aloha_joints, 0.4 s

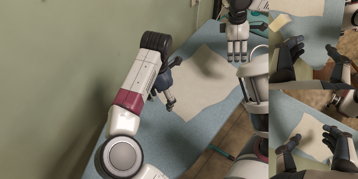R joints 163 67 73 111 -60 -115 -72, 482 -362 1037, -12 -5 -99, -48 88 2, 62, tips 0 -45 145, 23 35 147, 0 35 147, -23 35 147. L joints 147 11 91 82 -61 -100 60, 572 -14 1053, 0 0 -100, -97 24 0, 62, tips 0 45 145, 23 -34 147, 0 -34 147, -23 -34 147. Torso joints 71. Camera 191 434 1796, 49 -43 -76, -75 -65 -11
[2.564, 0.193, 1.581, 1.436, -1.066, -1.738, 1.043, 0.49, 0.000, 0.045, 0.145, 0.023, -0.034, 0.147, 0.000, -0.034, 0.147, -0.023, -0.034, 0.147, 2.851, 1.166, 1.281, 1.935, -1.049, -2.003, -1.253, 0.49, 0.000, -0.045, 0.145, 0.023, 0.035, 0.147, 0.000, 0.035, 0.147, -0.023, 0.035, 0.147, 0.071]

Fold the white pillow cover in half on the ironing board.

[2.506, 0.106, 1.604, 1.331, -1.128, -1.743, 0.225, 0.30, 0.000, 0.026, 0.142, 0.023, -0.024, 0.145, 0.000, -0.024, 0.145, -0.023, -0.024, 0.145, 2.808, 1.185, 1.290, 1.891, -1.142, -1.987, -1.546, 0.38, 0.000, -0.036, 0.145, 0.023, 0.032, 0.147, 0.000, 0.032, 0.147, -0.023, 0.032, 0.147, 0.070]
